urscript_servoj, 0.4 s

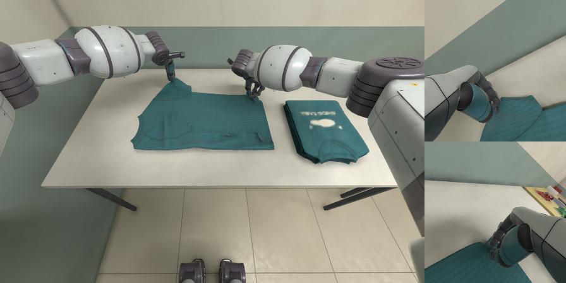R joints 101 27 -100 69 -131 85 -69, 896 -220 847, 1 -1 -100, 50 -87 1, 5, tips 21 45 153, 30 71 154, 6 71 154. L joints 107 34 -102 72 55 -52 65, 953 220 908, 3 0 -100, -98 -17 -3, 0, tips 21 -55 151, 29 -70 154, 6 -67 153. Torso joints 486. Base. Head 0 56. Camera 183 0 1438, 56 0 -83, 0 -100 0
servoj([1.7635, 0.4691, -1.7380, 1.2122, -2.2859, 1.4777, -1.1975]) # right
rq_move(244) # right
set_thumb([0.021, 0.045, 0.153]) # right
set_index([0.030, 0.071, 0.154]) # right
set_middle([0.006, 0.071, 0.154]) # right
servoj([1.8645, 0.5987, -1.7809, 1.2495, 0.9542, -0.9040, 1.1276]) # left
rq_move(255) # left
set_thumb([0.021, -0.055, 0.151]) # left
set_index([0.029, -0.070, 0.154]) # left
set_middle([0.006, -0.067, 0.153]) # left
set_torso([0.486])
set_base([0.000, 0.000, 0.0000])
set_head([0.0017, 0.9807])

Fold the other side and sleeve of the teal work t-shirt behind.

servoj([1.7520, 0.4277, -1.7349, 1.1440, -2.2794, 1.5056, -1.1613]) # right
rq_move(201) # right
set_thumb([0.022, 0.034, 0.154]) # right
set_index([0.030, 0.083, 0.155]) # right
set_middle([0.006, 0.083, 0.155]) # right
servoj([1.8648, 0.5988, -1.7809, 1.2503, 0.9541, -0.9044, 1.1281]) # left
set_thumb([0.024, -0.073, 0.143]) # left
set_index([0.029, -0.054, 0.148]) # left
set_middle([0.006, -0.062, 0.150]) # left
set_base([0.000, 0.000, -0.0001])
set_head([0.0037, 0.9792])
